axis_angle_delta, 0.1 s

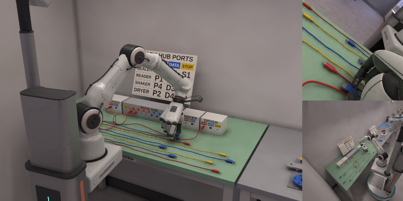R 481 -275 6, 0 0 -100, -99 13 0, 1, tips 25 51 154, 26 82 156, 9 63 90, -14 59 81, -31 59 73. Base. Camera -1071 -776 831, 87 36 -35, 38 -93 -1

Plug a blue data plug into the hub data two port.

position: 0.2 0.4 1.7; rotation: -0.19 -0.02 0.98 3.6; gripper: 0.0; thumb: 0.4 2.3 -1.3; index: 0.5 -2.2 -1.4; middle: 0.0 0.0 0.0; ring: 0.0 0.1 -0.1; little: 0.1 0.0 0.0
base: 0.0 0.0 0.0
